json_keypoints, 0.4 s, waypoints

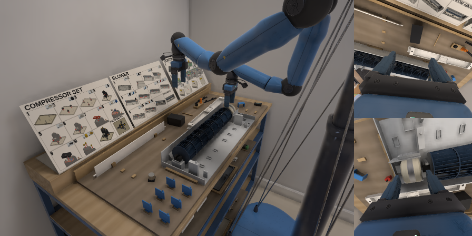R 432 -248 126, 0 1 -100, 1 100 1, 67. L 644 -22 283, 0 0 -100, 12 -99 0, 88. Base. Camera -1 940 666, 50 -73 -46, -83 -56 -2
{"right": {"points": [431.6, -248.8, 245.7, 431.6, -291.1, 125.3, 432.5, -204.2, 126.2]}, "left": {"points": [644.5, -22.1, 403.3, 650.5, -75.7, 283.3, 637.5, 31.5, 283.4]}, "base": [0.0, 0.0, 0.000]}

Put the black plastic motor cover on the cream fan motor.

{"right": {"points": [414.0, -352.1, 336.2, 415.5, -404.2, 218.9, 452.6, -321.3, 217.8]}, "left": {"points": [663.3, -27.4, 400.3, 670.1, -80.8, 280.3, 655.2, 26.1, 280.4]}}
